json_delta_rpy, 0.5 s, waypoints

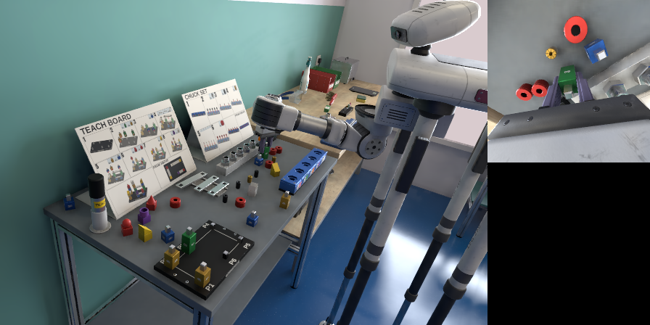R 633 -194 927, 0 0 -100, 54 84 0, 28. Base. Camera 304 1162 1579, 26 -85 -47, -93 -35 12

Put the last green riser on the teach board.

{"arm": {"position": {"x": -1.0, "y": 29.0, "z": 108.8}, "rotation": {"roll": -0.1, "pitch": -0.2, "yaw": 1.0}, "grip": 0.00}, "base": {"forward": 0.1, "left": 0.2, "turn_left": 0.0}}
